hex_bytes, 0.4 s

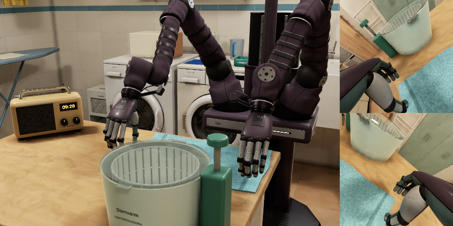R -140 447 1056, 0 100 0, -42 0 -91, 61, tips 15 4 140, 21 80 141, 4 80 141, -12 81 136, -27 84 121. L 209 446 895, 0 100 0, 42 0 91, 62, tips 15 -4 140, 21 -81 140, 4 -81 140, -12 -81 136, -28 -84 121. Camera 508, -1 31 95, 100 2 0

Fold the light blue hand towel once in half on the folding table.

80180F9858008008008CF8018298017FF7BD80F8007C080E8007C38008007B18008057EA97F80080080087C8027BB8008008447FD80082C800800831801800844800
